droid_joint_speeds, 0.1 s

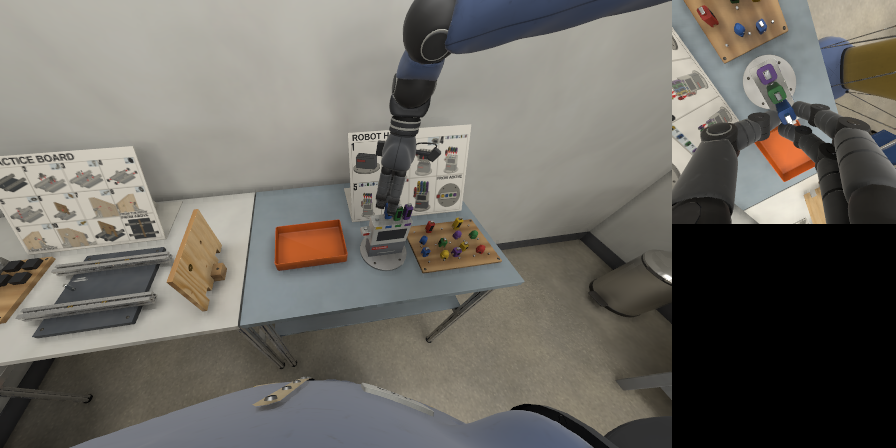R joints 127 30 -116 124 -66 33 16, 567 -90 210, -18 3 -98, -95 25 18, 4, tips 0 -16 176, 15 19 178, -15 3 175. Torso joints 580. Base. Camera 133 3 612, 66 6 -75, 9 -100 0

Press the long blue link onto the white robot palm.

[-0.01, -0.03, -0.01, -0.01, -0.02, -0.01, -0.01, 1.00, 0.000, 0.000, 0.000, 0.000, 0.000, 0.000, 0.000, 0.000, 0.000, -0.001, 0.000, 0.000, 0.00]
